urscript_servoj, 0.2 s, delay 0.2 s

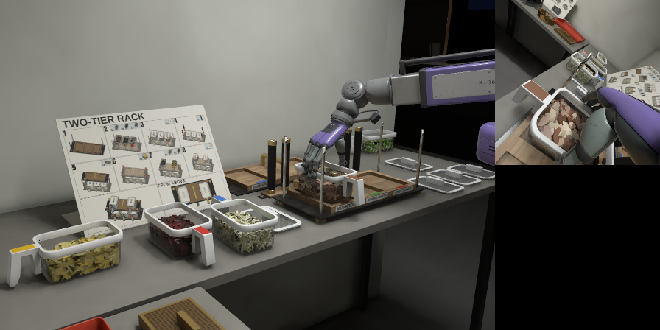R joints -53 81 54 35 -66 -72, 313 515 904, 0 -1 -100, -40 92 -1, 93, tips 15 -8 123, 21 105 117, 4 104 123, -13 107 119, -28 99 100. Torso joints 692. Base. Camera -870 999 1274, 94 -21 -27, -21 -98 0
servoj([-0.9173, 1.4099, 0.054, 0.6088, -1.1461, -1.2490])
rq_move(0)
set_thumb([0.015, -0.008, 0.123])
set_index([0.021, 0.105, 0.117])
set_middle([0.004, 0.104, 0.123])
set_ring([-0.013, 0.107, 0.119])
set_little([-0.028, 0.099, 0.100])
set_torso([0.692])
set_base([0.000, 0.000, 0.0000])

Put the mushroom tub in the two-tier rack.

servoj([-0.9178, 1.3869, 0.056, 0.6140, -1.1271, -1.2637])
set_thumb([0.015, -0.009, 0.123])
set_index([0.021, 0.106, 0.117])
set_middle([0.004, 0.105, 0.123])
set_ring([-0.013, 0.109, 0.118])
set_little([-0.028, 0.100, 0.100])
set_base([0.000, 0.000, -0.0001])
